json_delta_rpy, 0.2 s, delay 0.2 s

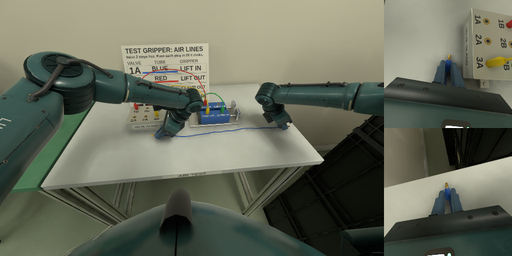R 513 -425 16, 2 -64 -77, -100 -2 -1, 15. L 501 96 16, 7 63 -77, 99 -11 0, 15. Base. Head -4 45. Camera 109 -6 435, 70 -5 -71, -8 -100 0

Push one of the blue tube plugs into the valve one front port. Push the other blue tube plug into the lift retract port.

{"right": {"position": {"x": 0.0, "y": 0.9, "z": 3.1}, "rotation": {"roll": 0.4, "pitch": 0.0, "yaw": -0.5}, "grip": 0.00}, "left": {"position": {"x": 0.4, "y": -0.1, "z": 3.8}, "rotation": {"roll": -0.3, "pitch": 0.1, "yaw": 0.6}, "grip": 0.00}}
